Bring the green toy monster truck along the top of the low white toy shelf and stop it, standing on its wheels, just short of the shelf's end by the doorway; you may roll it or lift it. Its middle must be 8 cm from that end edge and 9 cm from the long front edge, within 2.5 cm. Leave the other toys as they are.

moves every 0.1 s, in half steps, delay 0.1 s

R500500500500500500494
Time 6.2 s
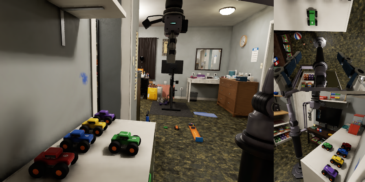C510 R527505380501600502517498599106

R490508499
R474522495500500500489
R456540491
R443556488500500500495
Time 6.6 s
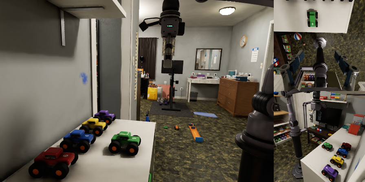C510 R524508379501600502517498599094

R434566488
R430568488500500500495
R430572488
R432578489499500502495
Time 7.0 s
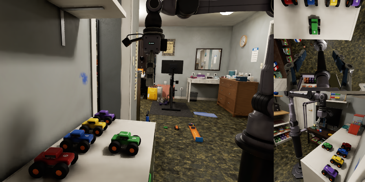C510 R509522377502600502517498599084

R438582489
R443584488
R451584489500500500500
R457582489
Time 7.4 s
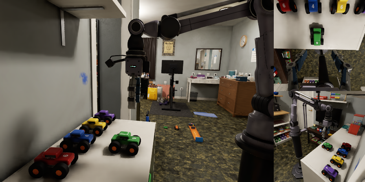C510 R496540374501600502517498599078

R468572493
R482558496
R494538498
R498516499
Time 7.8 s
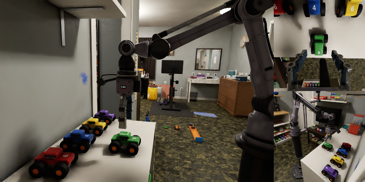C510 R491555373501600502517498599078

hold
hold
R500502500
R500516500
R500530500
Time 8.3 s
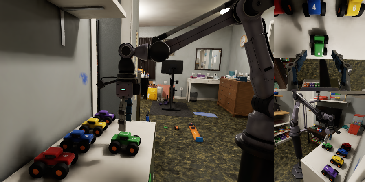C510 R491556373501600502517498599078

R500538500
R500540500
R500534500
R500524500500500500460
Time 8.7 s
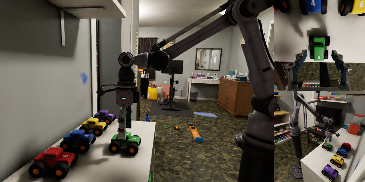C510 R491564373501600502517498599078

R500514500500500500460
R500506500500500500460
R500502500500500500460
R500502500500500500490
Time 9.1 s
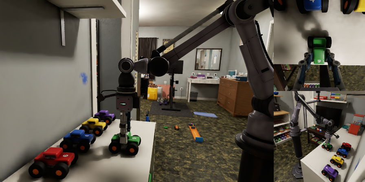C510 R491567373501600502517498599040

R500502500500500500490
R500502500500500500490
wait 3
R502482507
R504466514
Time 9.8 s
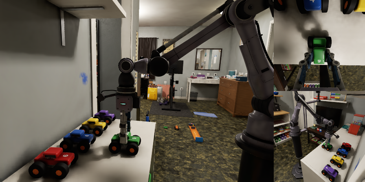C510 R491567373501600502517498599039

R507464522
R507470528
R503482520
hold
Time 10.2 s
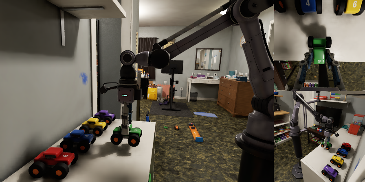C510 R492560377501600502517498599039

hold
hold
R506496519
R510494544
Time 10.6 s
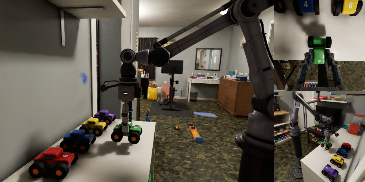C510 R492559378501600502517498599039

R514494570
R516496588
R519496598
R521496596
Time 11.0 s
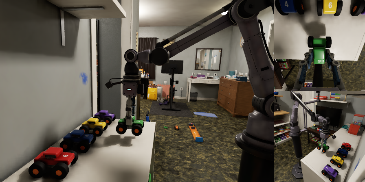C510 R495558394501600501517498599039

R522500595
R521504592
R517512584
R515518571
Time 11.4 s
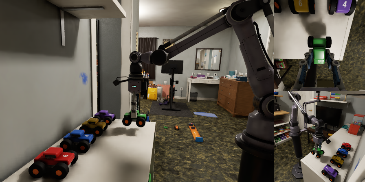C510 R500559417501600501517499599039

R513528549
R509534529
R502530513
R499520504
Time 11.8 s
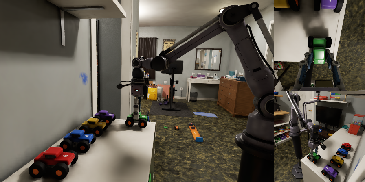C510 R501566424501600502517498599039

R500510500
hold
hold
hold
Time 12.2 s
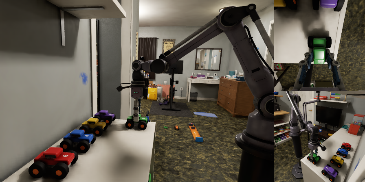C510 R502567424501600502517498599039

R498502499500500500533
hold
hold
hold
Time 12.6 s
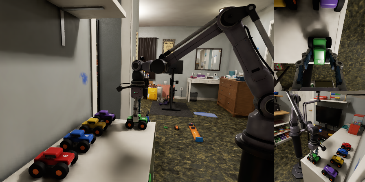C510 R501567424501600502517498599063

hold
hold
R502486501500500500517
R502462501
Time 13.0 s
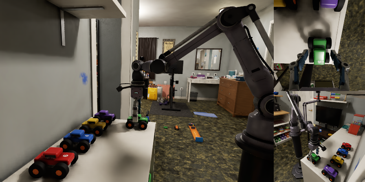C510 R501567424501600502517498599072

R501434503500500500534
R500410500
R500406500
R498420499
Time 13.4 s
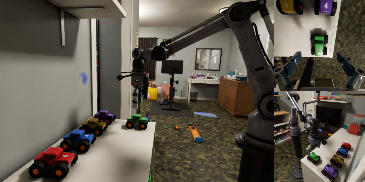C510 R502551424501600502517498599106

R497446501
R497476501
hold
R500500500
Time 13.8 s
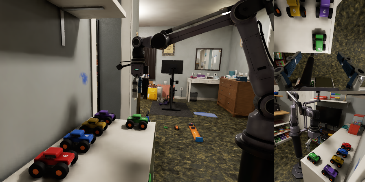C510 R501542425501600502517498599106

hold
hold
hold
hold
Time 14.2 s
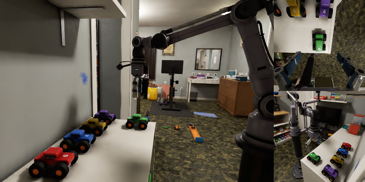C510 R501542424501600502517498599106

hold
hold
hold
hold
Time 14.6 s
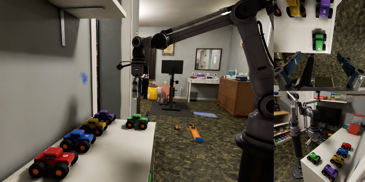C510 R501542424501600502517498599106

done
